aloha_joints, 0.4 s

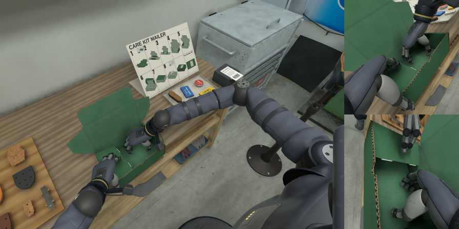R joints 80 27 -100 88 72 -38 15, 569 -8 837, 1 1 -100, 60 80 1, 57, tips 15 11 124, 21 83 125, 4 83 125, -12 83 122, -27 85 109. L joints 88 56 -110 115 49 -26 55, 516 120 894, 6 -28 -96, -83 52 -20, 96, tips 14 7 124, 21 -103 125, 4 -104 125, -13 -106 121, -28 -102 104. Torso joints 671. Base. Camera 204 178 1578, 44 -46 -78, -69 -72 4
[1.544, 0.972, -1.921, 2.011, 0.853, -0.455, 0.957, 1.00, 0.014, 0.007, 0.124, 0.021, -0.103, 0.125, 0.004, -0.104, 0.125, -0.013, -0.106, 0.121, -0.028, -0.102, 0.104, 1.388, 0.478, -1.746, 1.540, 1.250, -0.669, 0.258, 0.60, 0.015, 0.011, 0.124, 0.021, 0.083, 0.125, 0.004, 0.083, 0.125, -0.012, 0.083, 0.122, -0.027, 0.085, 0.109, 0.671, 0.000, 0.000, 0.000]

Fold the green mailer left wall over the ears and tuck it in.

[1.786, 0.922, -2.234, 1.948, 1.355, -0.223, 0.385, 0.99, 0.015, 0.011, 0.123, 0.021, -0.105, 0.124, 0.004, -0.106, 0.125, -0.014, -0.102, 0.123, -0.028, -0.104, 0.102, 1.353, 0.484, -1.756, 1.528, 1.222, -0.626, 0.258, 0.59, 0.018, 0.011, 0.125, 0.021, 0.083, 0.125, 0.004, 0.083, 0.125, -0.012, 0.084, 0.122, -0.027, 0.085, 0.109, 0.670, 0.000, 0.000, 0.001]
